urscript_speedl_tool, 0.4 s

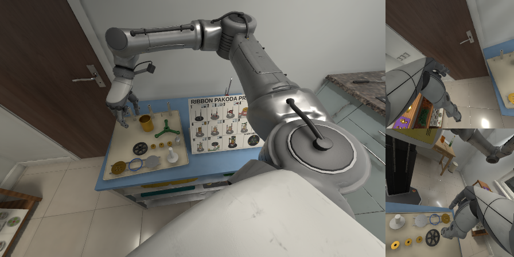R -236 362 349, 1 100 0, -37 1 -93, 36, tips 13 15 134, 16 87 135, 7 47 80, -11 44 71. L -559 177 175, 0 100 0, 57 0 -82, 104, tips 9 10 133, 25 -112 135, 7 -113 135, -11 -113 131. Base. Head -35 50. Camera 641, 0 77 63, 100 0 0

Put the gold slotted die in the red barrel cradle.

speedl(in_tool([-0.155, 0.232, 0.067, 0.00, 0.01, -0.39]), a=5) # right
rq_move(165) # right
set_thumb([0.000, 0.000, 0.000]) # right
set_index([0.000, 0.000, 0.000]) # right
set_middle([0.000, 0.000, 0.000]) # right
set_ring([0.000, 0.000, 0.000]) # right
speedl(in_tool([-0.002, 0.000, 0.000, 0.00, 0.00, 0.00]), a=5) # left
rq_move(0) # left
set_thumb([0.000, 0.000, 0.000]) # left
set_index([0.000, 0.000, 0.000]) # left
set_middle([0.000, 0.000, 0.000]) # left
set_ring([0.000, 0.000, 0.000]) # left
set_base([0.000, 0.000, 0.000])
set_head([0.00, 0.00])
